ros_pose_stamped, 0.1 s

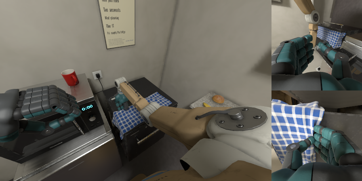R 631 -245 37, 1 0 -100, 100 6 1, 0, tips 0 -18 177, 43 1 182, 14 1 182, -14 1 182, -43 1 182. L 392 49 425, 8 -85 -51, -10 51 -86, 26, tips 0 27 180, 43 -24 183, 14 -24 183, -14 -24 183, -43 -24 183. Head -31 39. Camera 94 -44 690, 66 -41 -63, -52 -85 0
right_pose: {position: {x: 0.6314, y: -0.2445, z: 0.0374}, orientation: {x: 0.685, y: 0.729, z: 0.001, w: 0.003}}
right_gripper: {position: 0.0000}
right_thumb: {thumb_x: 0.0000, thumb_y: -0.0184, thumb_z: 0.1774}
right_index: {index_x: 0.0427, index_y: 0.0014, index_z: 0.1825}
right_middle: {middle_x: 0.0142, middle_y: 0.0014, middle_z: 0.1825}
right_ring: {ring_x: -0.0142, ring_y: 0.0014, ring_z: 0.1825}
right_little: {little_x: -0.0427, little_y: 0.0013, little_z: 0.1824}
left_pose: {position: {x: 0.3916, y: 0.0494, z: 0.4246}, orientation: {x: -0.062, y: 0.868, z: -0.492, w: 0.012}}
left_gripper: {position: 0.0260}
left_thumb: {thumb_x: 0.0000, thumb_y: 0.0275, thumb_z: 0.1802}
left_index: {index_x: 0.0427, index_y: -0.0243, index_z: 0.1833}
left_middle: {middle_x: 0.0142, middle_y: -0.0243, middle_z: 0.1833}
left_ring: {ring_x: -0.0142, ring_y: -0.0243, ring_z: 0.1833}
left_little: {little_x: -0.0427, little_y: -0.0243, little_z: 0.1833}
head: {pan: -0.549, tilt: 0.681}

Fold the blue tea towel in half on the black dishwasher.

right_pose: {position: {x: 0.6456, y: -0.2470, z: 0.0345}, orientation: {x: 0.692, y: 0.722, z: 0.006, w: 0.004}}
right_thumb: {thumb_x: 0.0000, thumb_y: -0.0040, thumb_z: 0.1711}
right_index: {index_x: 0.0427, index_y: -0.0050, index_z: 0.1791}
right_middle: {middle_x: 0.0142, middle_y: -0.0050, middle_z: 0.1791}
right_ring: {ring_x: -0.0142, ring_y: -0.0049, ring_z: 0.1791}
right_little: {little_x: -0.0427, little_y: -0.0050, little_z: 0.1790}
left_pose: {position: {x: 0.3912, y: 0.0496, z: 0.4246}, orientation: {x: -0.061, y: 0.868, z: -0.492, w: 0.012}}
left_gripper: {position: 0.0264}
left_thumb: {thumb_x: 0.0000, thumb_y: 0.0275, thumb_z: 0.1803}
left_middle: {middle_x: 0.0142, middle_y: -0.0248, middle_z: 0.1833}
left_ring: {ring_x: -0.0142, ring_y: -0.0248, ring_z: 0.1833}
head: {pan: -0.548, tilt: 0.681}
